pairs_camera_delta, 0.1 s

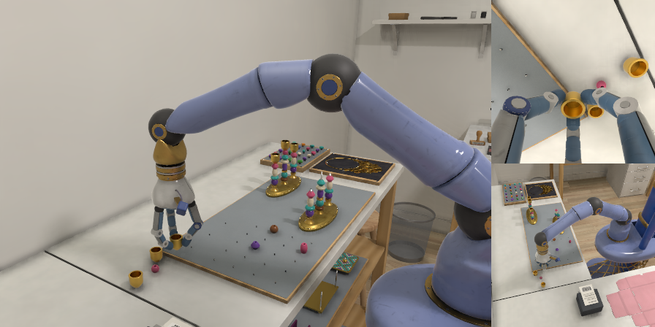R -151 166 859, 1 94 33, -99 -4 14, 22, tips 0 -19 146, 17 10 146, -16 10 146. Base. Camera 1330, 0 -94 -33

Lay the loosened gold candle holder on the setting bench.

position x=-6 y=+21 z=+3 rotation rx=+0.0 ry=+0.5 rz=+0.6 grip=-15 thumb thumb_x=+0 thumb_y=+10 thumb_z=-4 index index_x=-13 index_y=-7 index_z=-6 middle middle_x=+12 middle_y=-6 middle_z=-5 | base forward=+0 left=+0 turn_left=+0.0
